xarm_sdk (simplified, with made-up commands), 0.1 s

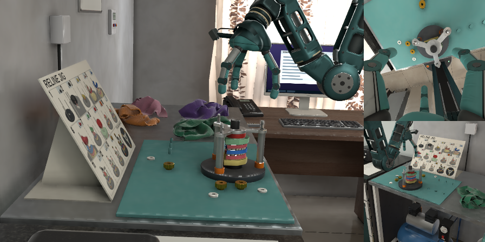R 402 43 234, 8 4 -100, -74 -67 -9, 129, tips 0 -72 153, 63 36 153, -63 37 153. Base. Camera 530 1129 400, 2 -97 -23, -100 -3 3
arm.set_servo_cartesian([402.2, 43.4, 234.4, -174.9, -1.3, -48.0])
arm.set_gripper_position(740)
arm.move_thumb(0.0, -72.4, 152.6)
arm.move_index(62.6, 36.2, 152.7)
arm.move_middle(-63.3, 36.6, 153.0)
base.move(0.0, 0.0, 0.0)

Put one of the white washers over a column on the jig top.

arm.set_servo_cartesian([397.4, 66.9, 239.5, -167.7, -1.1, -38.0])
arm.set_gripper_position(646)
arm.move_thumb(0.0, -66.9, 152.7)
arm.move_index(52.7, 30.2, 152.7)
arm.move_middle(-54.3, 31.5, 153.0)
base.move(-0.1, 0.0, 0.0)
